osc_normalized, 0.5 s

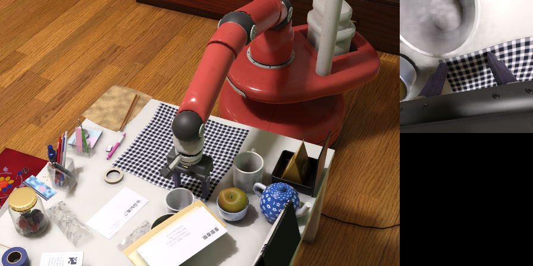R 539 500 24, 0 0 -100, 67 -74 0, 72. Camera 847 1452 1188, -24 -68 -69, -93 36 -2

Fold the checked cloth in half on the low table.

[0.021, -0.020, -0.062, -0.006, -0.003, 0.008, 0.22]
